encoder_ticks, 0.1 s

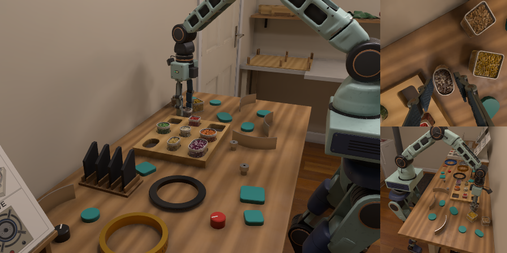R joints 2 48 -10 82 10 51 -3, 604 -87 46, 0 0 -100, -21 -98 0, 52. Torso joints 405. Base. Camera 149 1008 496, 33 -85 -41, -93 -37 0
2071,2590,1930,2979,2161,2633,2011,52,405,0,0,2048

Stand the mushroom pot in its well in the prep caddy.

2070,2590,1929,2979,2162,2633,2016,12,405,0,0,2048
